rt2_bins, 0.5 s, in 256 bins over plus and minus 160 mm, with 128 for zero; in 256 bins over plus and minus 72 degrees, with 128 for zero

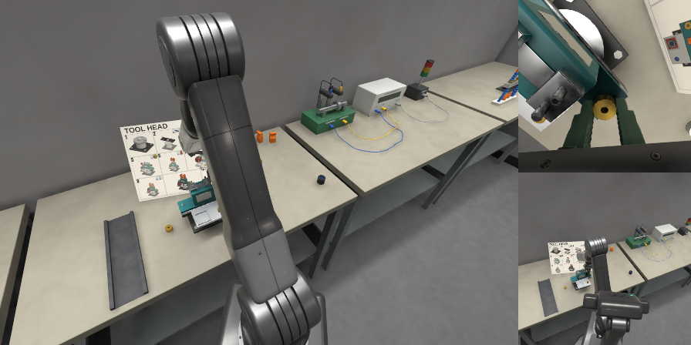R 471 230 125, 0 0 -100, 100 2 0, 24. Base. Camera -86 13 736, 72 10 -68, 14 -99 0

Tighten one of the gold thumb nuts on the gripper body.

0 128 128 128 128 128 63 254 128 128 128
